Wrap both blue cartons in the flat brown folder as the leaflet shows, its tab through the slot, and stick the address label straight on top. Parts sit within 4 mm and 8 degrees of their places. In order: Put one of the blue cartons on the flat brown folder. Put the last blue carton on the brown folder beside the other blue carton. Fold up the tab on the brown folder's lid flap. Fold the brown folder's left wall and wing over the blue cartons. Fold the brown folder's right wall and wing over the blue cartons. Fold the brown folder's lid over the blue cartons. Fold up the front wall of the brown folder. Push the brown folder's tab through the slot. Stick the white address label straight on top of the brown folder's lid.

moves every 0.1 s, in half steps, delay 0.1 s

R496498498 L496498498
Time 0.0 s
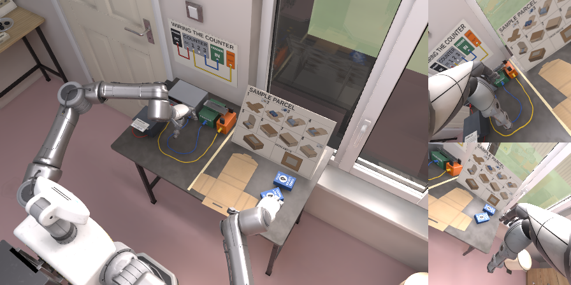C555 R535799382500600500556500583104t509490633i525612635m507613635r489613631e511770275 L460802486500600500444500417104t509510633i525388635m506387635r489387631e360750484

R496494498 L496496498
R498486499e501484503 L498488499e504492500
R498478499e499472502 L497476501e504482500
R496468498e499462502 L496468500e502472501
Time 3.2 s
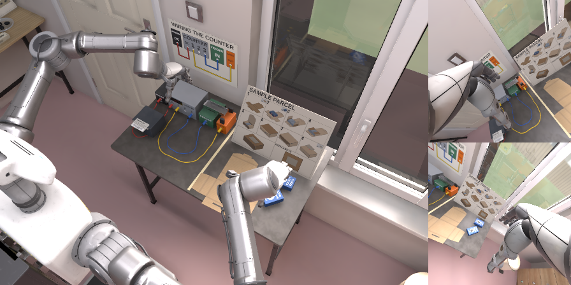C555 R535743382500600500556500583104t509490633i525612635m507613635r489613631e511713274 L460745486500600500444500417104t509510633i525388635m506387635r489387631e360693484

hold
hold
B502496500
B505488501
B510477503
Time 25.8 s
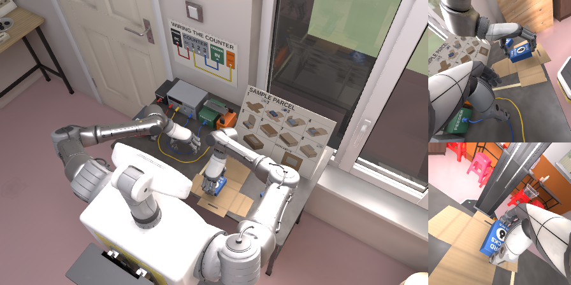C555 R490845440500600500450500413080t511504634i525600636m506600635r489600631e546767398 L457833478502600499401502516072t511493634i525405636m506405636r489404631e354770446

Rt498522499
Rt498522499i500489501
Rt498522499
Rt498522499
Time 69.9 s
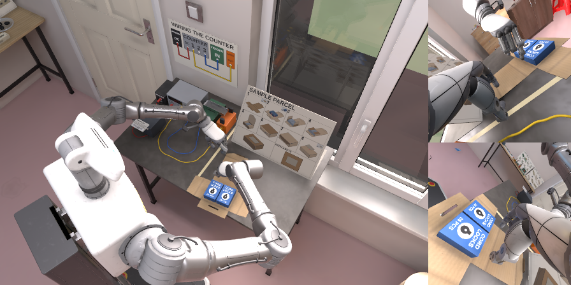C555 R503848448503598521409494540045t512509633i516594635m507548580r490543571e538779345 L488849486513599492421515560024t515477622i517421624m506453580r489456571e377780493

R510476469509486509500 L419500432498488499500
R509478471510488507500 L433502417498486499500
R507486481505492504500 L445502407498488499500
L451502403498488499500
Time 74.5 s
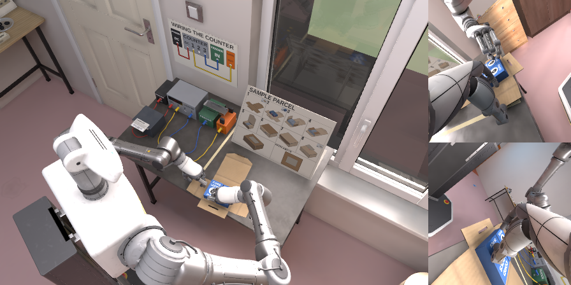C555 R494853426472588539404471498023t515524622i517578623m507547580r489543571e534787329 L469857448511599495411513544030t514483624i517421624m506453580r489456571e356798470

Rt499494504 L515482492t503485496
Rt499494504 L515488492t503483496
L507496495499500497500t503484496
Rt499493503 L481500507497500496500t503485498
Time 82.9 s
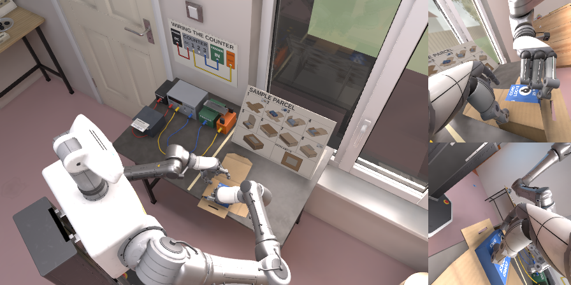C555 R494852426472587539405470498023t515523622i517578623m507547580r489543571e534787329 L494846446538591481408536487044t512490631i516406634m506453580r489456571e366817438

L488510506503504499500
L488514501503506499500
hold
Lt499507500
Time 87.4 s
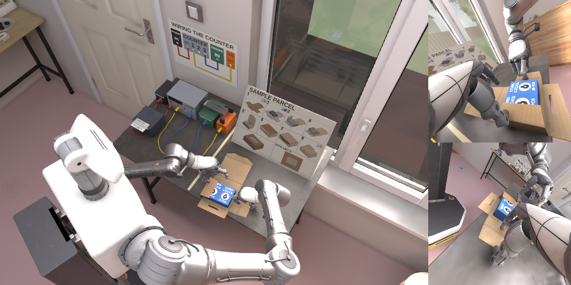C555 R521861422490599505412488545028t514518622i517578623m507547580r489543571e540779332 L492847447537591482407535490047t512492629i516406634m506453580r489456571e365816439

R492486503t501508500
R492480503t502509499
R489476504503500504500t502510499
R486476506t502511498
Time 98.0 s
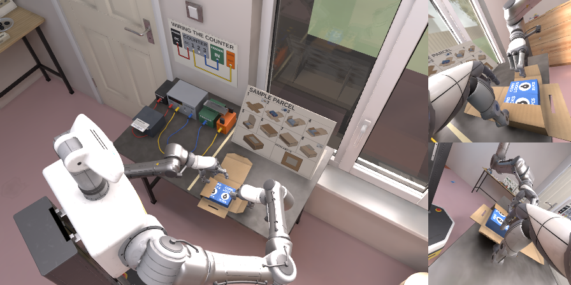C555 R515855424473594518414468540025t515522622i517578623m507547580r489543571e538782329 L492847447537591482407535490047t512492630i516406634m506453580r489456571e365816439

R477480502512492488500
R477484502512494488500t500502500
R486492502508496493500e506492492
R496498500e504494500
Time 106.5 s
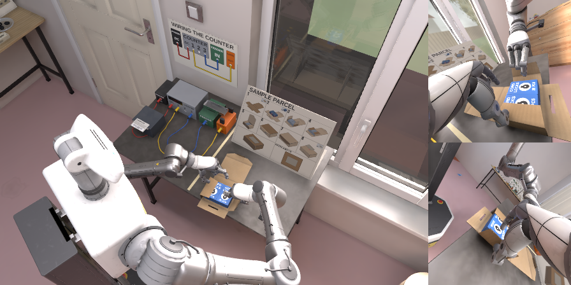C555 R510851425483595526409475532027t515521622i517580624m507547580r489543571e540780326 L492847447537591482407535490047t512492630i516406634m506453580r489456571e365817439

R471494500512494493500t497484509i500509508
R470490499512492493500t498491506i501505507
R470490499515492492500t499496503i500505505
R472492498515494492500t500498500
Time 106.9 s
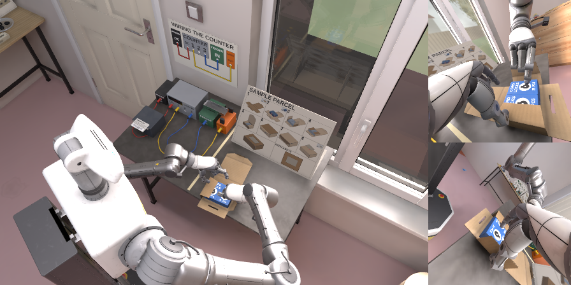C555 R504849426488593534406479525050t511503631i516591633m507547580r489543571e540781322 L492847447537591482407535490047t512492630i516406634m506453580r489456571e365817439

R474494499515494492500t500498499
R478490500514492494500t500498499
R480484499514492494500
R480482499516494494500t500501500
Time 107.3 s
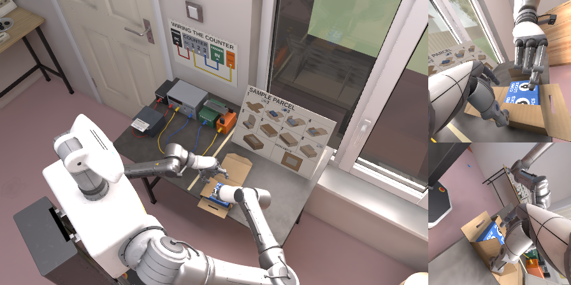C555 R499847426491590544403482517056t510498630i516594635m507547580r489543571e539782319 L492847447537591482407535490047t512492630i516406634m506453580r489456571e365817439

R478484500516494494500
R478490505512496494500t500502500
R481494507t500502500
R488496506501500498500t500502500
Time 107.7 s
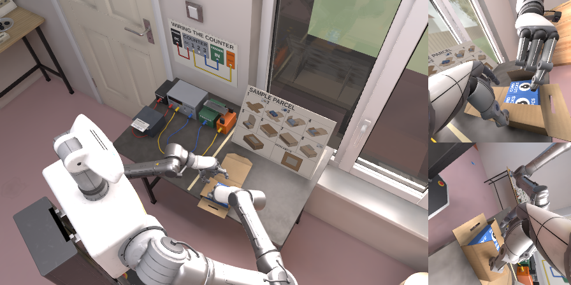C555 R495844427493585552402485512055t510499630i516594635m507547580r489543571e538784318 L492847447537591482407535490047t512492630i516406634m506453580r489456571e365817439

R495498502
Rt500502501
Rt500502501
hold
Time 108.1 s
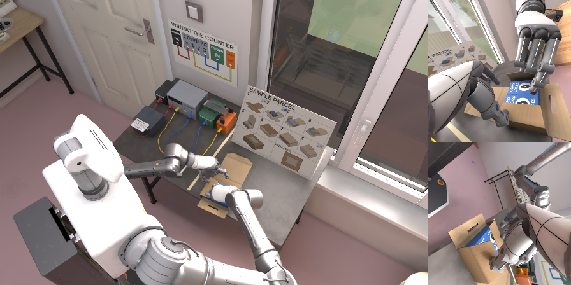C555 R494844427494585552402485513054t511500631i516594635m507547580r489543571e538784318 L492847447537591482407535490047t512492630i516406634m506453580r489456571e365817439

Rt500502500
Rt500502500
Rt500502500
Rt500503500
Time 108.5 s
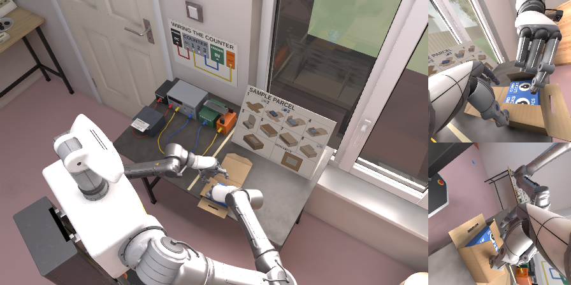C555 R494844427494585552402485513053t511502631i516594635m507547580r489543571e538784318 L492847447537591482407535490047t512492630i516406634m506453580r489456571e365817439

hold
hold
Rt500502500
hold
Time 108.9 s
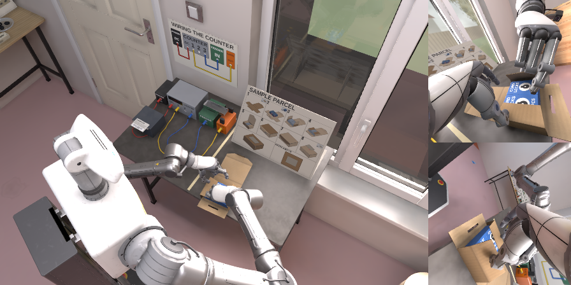C555 R494844427494585552402485513051t511504631i516594635m507547580r489543571e538784318 L492847447537591482407535490047t512492630i516406634m506453580r489456571e365817439

Rt500502500
hold
Rt500502500
hold
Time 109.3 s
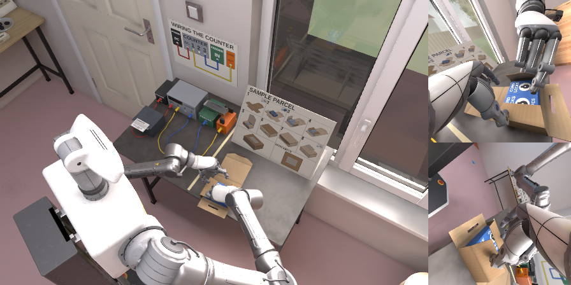C555 R494844427494585552402485513050t511505631i516594635m507547580r489543571e538784318 L492847447537591482407535490047t512492630i516406634m506453580r489456571e365817439

hold
Rt500502501
hold
hold
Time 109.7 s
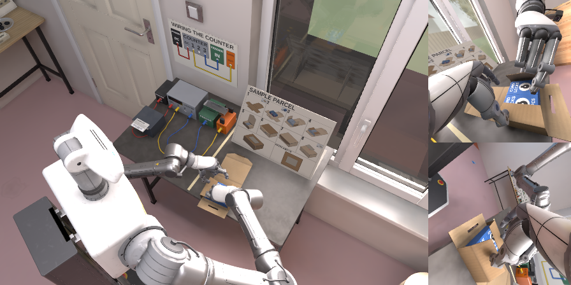C555 R494844427494585552402485513048t511506632i516594635m507547580r489543571e538784318 L492847447537591482407535490047t512492630i516406634m506453580r489456571e365817439

Rt500502500
hold
hold
Rt500502500
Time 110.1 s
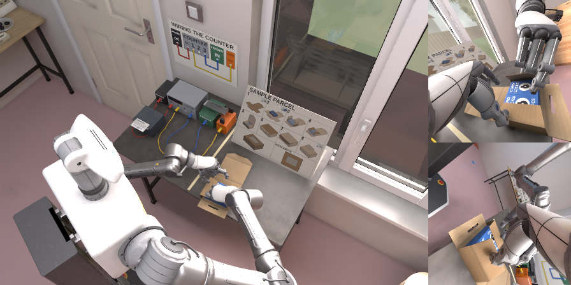C555 R494844427494585552402485513047t512508632i516594635m507547580r489543571e538784318 L492847447537591482407535490047t512492630i516406634m506453580r489456571e365817439

hold
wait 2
Rt500501500
hold
hold
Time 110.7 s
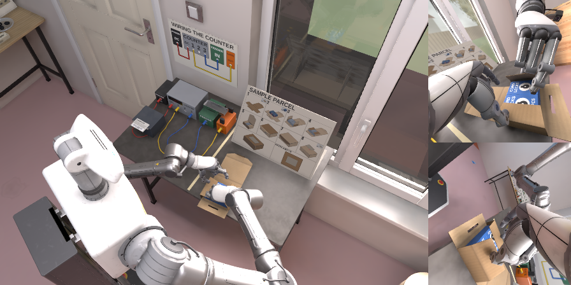C555 R494844427494585552402485513046t512509633i516594635m507547580r489543571e538784318 L492847447537591482407535490047t512492630i516406634m506453580r489456571e365817439

hold
hold
hold
Rt500501501
hold
Rt500500501
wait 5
Rt500500499
hold
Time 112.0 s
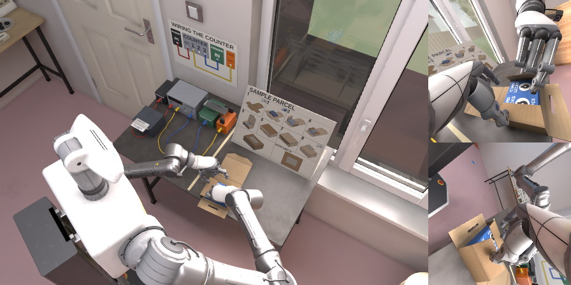C555 R494844427494585552402485513046t512509633i516594635m507547580r489543571e538784318 L492847447537591482407535490047t512492630i516406634m506453580r489456571e365817439

hold
R495504502
R491508505501502498500
R488512506
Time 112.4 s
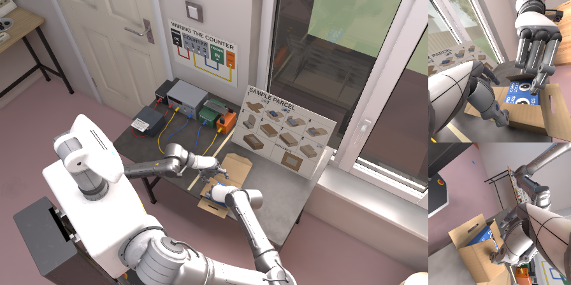C555 R493845428495585552402486513046t512508633i516594635m507547580r489543571e537784318 L492847447537591482407535490047t512492630i516406634m506453580r489456571e365817439

R491512505
R495512502
R497514501t500499501
R500516500
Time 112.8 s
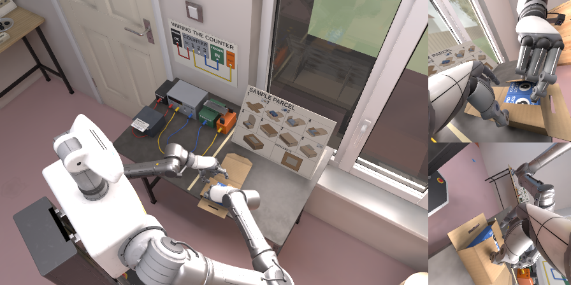C555 R492847428495585552402486513046t512508633i516594635m507547580r489543571e536786319 L492847447537591482407535490047t512492630i516406634m506453580r489456571e365817439

R501516498
R502512496
R504510497
hold
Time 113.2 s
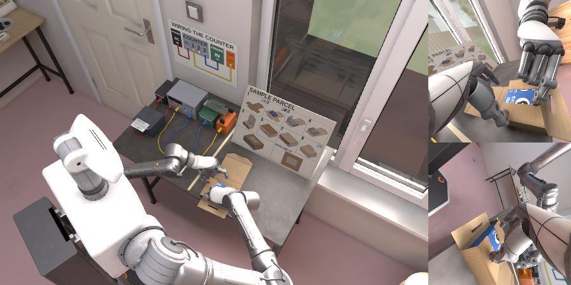C555 R492849428495585553402487513045t512510633i516594635m507547580r489543571e535787319 L492847447537591482407535490047t512492630i516406634m506453580r489456571e365817439

hold
Rt499497500
Rt499496500
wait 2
Rt499495499
hold
Rt499494499
hold
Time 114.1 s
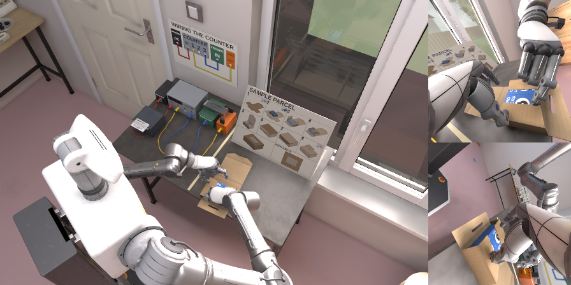C555 R492849428496585553402487513045t512509633i516594635m507547580r489543571e535787319 L492847447537591482407535490047t512492630i516406634m506453580r489456571e365817439

hold
hold
hold
hold
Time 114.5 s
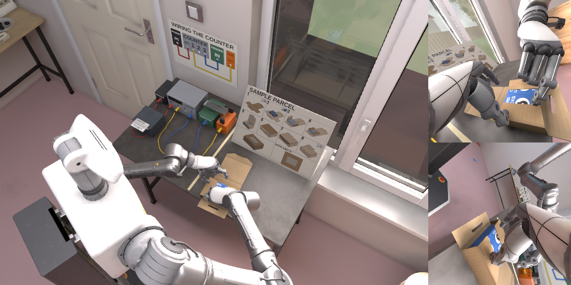C555 R493849428496585552402487513046t512509632i516594635m507547580r489543571e535787319 L492847447537591482407535490047t512492630i516406634m506453580r489456571e365817439

hold
Rt499497500
hold
hold
Rt499498500
Rt500498500
Rt500499500
hold
hold
Rt500499500
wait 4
Rt500500501
hold
hold
hold
Rt500499500
hold
Rt500498500
hold
hold
hold
Rt499497500
hold
hold
hold
Rt499496501
R504506497t499494501i500502501 L498516499
R506506496500500500500t499493501 L500512500
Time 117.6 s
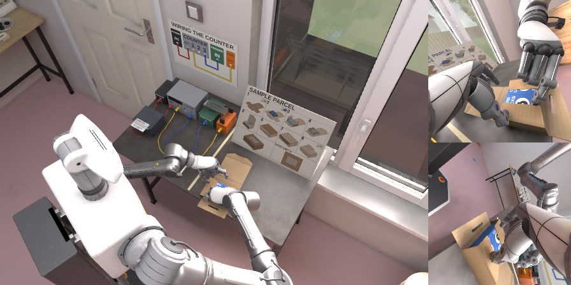C555 R493849428496585553402487513045t512510634i516595635m507547580r489543571e535787319 L492847447537591482407535490047t512492630i516406634m506453580r489456571e365817439

R504510495511504496500 L501510498
R501512498521508492500t499492500 L501510498497498496500
R501514498527508491500t499493500 L501510498
R499514502529508490500
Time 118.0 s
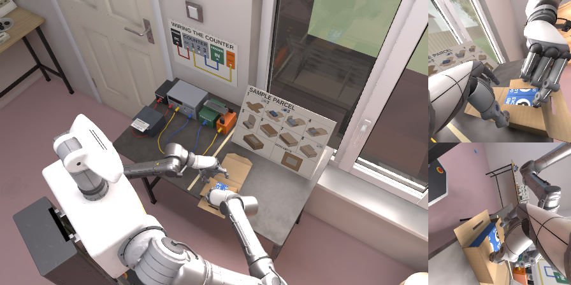C555 R493850428503577564402491516050t511506634i516596636m507547580r489543571e532790312 L493846447537591481407536489049t512495630i516406634m506453580r489456571e365817439

R497514501529510490500t499495500
R497512501527510491500
R497508501516506494500t500499499
Rt500501499
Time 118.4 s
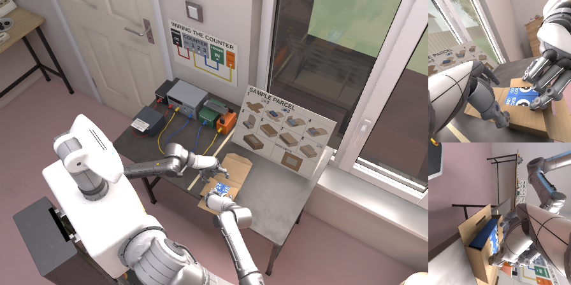C555 R493851429513564576402496520055t510500634i516596636m507547580r489543571e524797305 L493846447537591481407536489050t511495630i516406634m506453580r489456571e365817439

Rt500503500
R498502499501500503500t500504500
hold
Rt501505500
